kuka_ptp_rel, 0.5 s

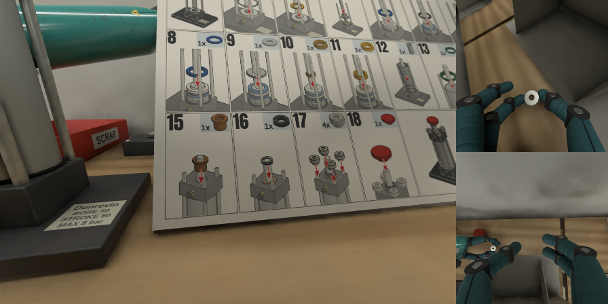R joints 123 76 -56 90 -88 105 -47, 575 -278 265, 34 0 -94, 1 -100 1, 33, tips 0 -26 145, 12 24 146, -12 24 146. L joints 98 31 -48 73 -79 78 -161, 536 -104 47, -20 -63 -75, -81 54 -24, 28, tips 0 18 147, 12 -37 146, -12 -17 149. Torso joints 381. Base. Head -9 17. Camera 187 -14 99, 94 -14 -30, -15 -99 0

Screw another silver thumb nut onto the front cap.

R: GRIP(32.9)
L: PTP_REL {A1 -3.49, A2 8.30, A3 2.88, A4 9.82, A5 2.52, A6 2.02, A7 2.02}
L: GRIP(13.1)
